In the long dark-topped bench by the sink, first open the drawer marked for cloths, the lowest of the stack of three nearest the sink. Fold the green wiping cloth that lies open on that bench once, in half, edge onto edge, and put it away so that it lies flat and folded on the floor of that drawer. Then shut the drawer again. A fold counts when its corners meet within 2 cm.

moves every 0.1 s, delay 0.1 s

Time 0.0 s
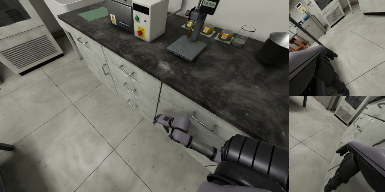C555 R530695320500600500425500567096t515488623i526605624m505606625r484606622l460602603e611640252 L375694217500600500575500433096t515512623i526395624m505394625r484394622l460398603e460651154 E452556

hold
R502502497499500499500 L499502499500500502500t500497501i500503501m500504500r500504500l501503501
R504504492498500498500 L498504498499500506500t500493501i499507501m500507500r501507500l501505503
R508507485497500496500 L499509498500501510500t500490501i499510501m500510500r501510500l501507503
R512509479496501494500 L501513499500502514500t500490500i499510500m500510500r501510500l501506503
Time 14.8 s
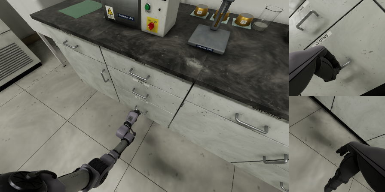C557 R556704195479590463544543579096t515488623i526605624m505606625r484606622l460602603e507635131 L488724347535571561466570437000t513454619i521450624m505450625r490457618l472451610e444655245 E529557

L480500465t507470483i498522489m500512494
L490499484t507470482
L498499498t508470481m500512493
Lt508469481i498521488
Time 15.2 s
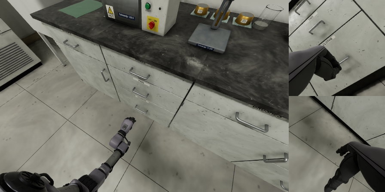C557 R556703195479590462544543579096t515488623i526605624m505606625r484606622l460602603e508635131 L480724332535571561466570438000t512454621i521451625m505450626r489455619l471448610e436656231 E529557

Lt507473484i499519490m500511493r500499501
Lt505480489i499514493m500508495r500498501
Lt504487493i499509496m500506497r500498501
Lt503492495i500505497m500502498r500495501l499497500
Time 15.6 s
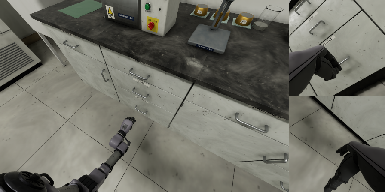C557 R556703195479590463544543579096t515488623i526605624m505606625r484606622l460602603e507635131 L480724333535571561466571438000t512454621i521451625m505449626r489454620l471448610e436656231 E529557

Lt502507500i501490502m500491500r499491501l498493500
Lt501521502i502480502m500483502r498481502l497484500
Lt500523503i502479501m500480502r499485501l497487500
Lt500517502m500488500r499490500
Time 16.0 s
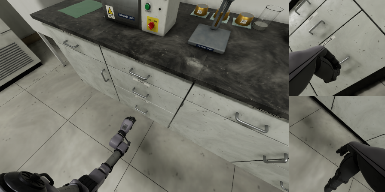C557 R556703195479590463544543579096t515488623i526605624m505606625r484606622l460602603e507635131 L480724333535571561466571438006t514462621i521441626m505440626r488443621l469440610e436656231 E529557

Li500495500r499493500l499494500
Lt501502501i500499500
Lt501500501i500501500
L505497508
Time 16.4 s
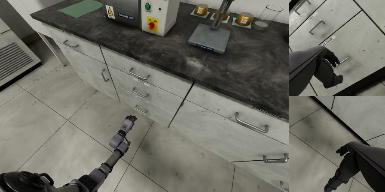C557 R556703195479590463544543579096t515488623i526605624m505606625r484606622l460602603e507635131 L480724333535571561466571438035t514479623i523428626m505429626r487430622l467429610e436656231 E529557

L511492518
L516488528t501498501i500501499m500501499
L519487532
L518491531t500499500
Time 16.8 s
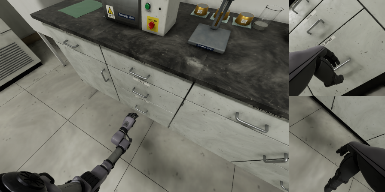C557 R556703195479590463544543579096t515488623i526605624m505606625r484606622l460602603e507635131 L484721339535571561466571438034t515478624i523429626m505429626r487429622l467429610e439656235 E529557

L517496528
L512504520
L509508515
L507511511
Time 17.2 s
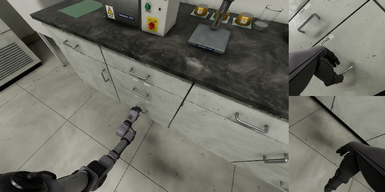C557 R556703195479590463544543579096t515488623i526605624m505606625r484606622l460602603e507635131 L491720351535571561466571438032t515477624i523430625m505430625r487429622l467429610e445655246 E529557

L506512511
L506512510
L505511510
L504507506
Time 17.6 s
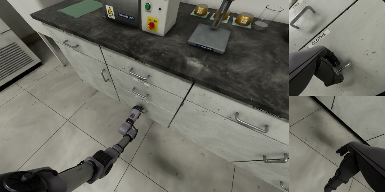C557 R556703195479590463544543579096t515488623i526605624m505606625r484606622l460602603e507635131 L493724355535571561466571438032t515477624i523430625m505430625r487429622l467429610e451652257 E529557

L501503503
hold
Lm500498501
Lm500499501r500501500
